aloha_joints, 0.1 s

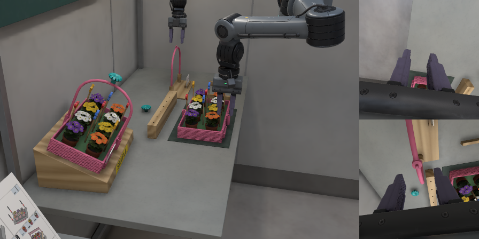R joints 101 41 -126 64 -63 29 27, 593 -382 286, 0 18 -98, -100 0 0, 50. L joints 95 104 -106 133 -82 -9 29, 239 459 281, 0 0 -100, 100 0 0, 30. Torso joints 631. Base. Camera 155 1691 834, 17 -88 -43, -98 -21 3
[1.652, 1.819, -1.857, 2.325, -1.433, -0.155, 0.499, 0.32, 1.760, 0.711, -2.192, 1.122, -1.094, 0.501, 0.466, 0.54, 0.631, 0.000, 0.000, 0.000]

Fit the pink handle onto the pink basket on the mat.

[1.655, 1.820, -1.852, 2.328, -1.439, -0.151, 0.501, 0.32, 1.755, 0.714, -2.181, 1.109, -1.104, 0.496, 0.451, 0.54, 0.630, 0.000, 0.000, 0.000]
